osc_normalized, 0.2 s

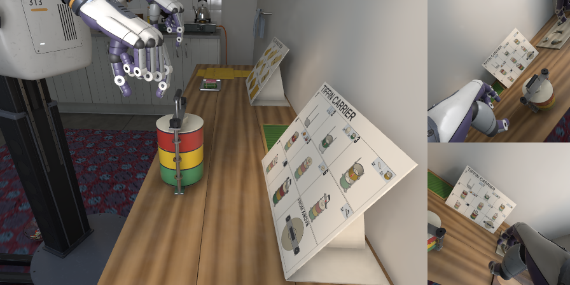R 580 -221 332, 0 0 -100, 96 30 0, 25, tips 15 19 124, 15 75 125, 6 44 74, -10 40 66, -21 39 60. L 426 105 357, 1 0 -100, -100 -8 -1, 25, tips 15 -19 125, 15 -75 125, 6 -43 74, -10 -40 66, -21 -39 59. Base. Camera 867 -586 473, -35 81 -47, 91 41 1

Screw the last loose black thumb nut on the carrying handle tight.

[0.000, 0.000, 0.000, 0.000, 0.000, 0.000, 0.48, 0.000, 0.000, 0.000, 0.000, 0.000, 0.000, 0.000, 0.000, 0.000, 0.000, 0.000, 0.000, 0.000, 0.000, 0.000, -0.156, 0.098, 0.082, 0.000, 0.000, 0.000, 0.47, 0.000, 0.000, 0.000, 0.000, 0.000, 0.000, 0.000, 0.000, 0.000, 0.000, 0.000, 0.000, 0.000, 0.000, 0.000, 0.000, 0.000, 0.000]
